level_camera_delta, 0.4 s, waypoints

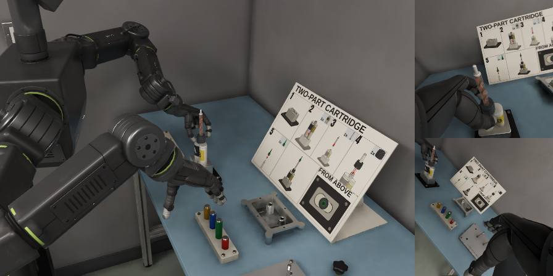R -32 489 601, 0 100 0, 85 0 53, 81, tips 13 -10 103, 18 89 104, 3 90 105, -11 90 102, -24 88 86. L -23 633 1107, 28 89 -36, -78 -1 -63, 39, tips 13 -13 104, 20 -65 106, 5 -65 105, -8 -33 56, -18 -32 50. Camera 772, 0 50 87, 100 0 0

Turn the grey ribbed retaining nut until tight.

R500501499t500500500 L500500499501485500501t500500500i500500500r500500500l500500500
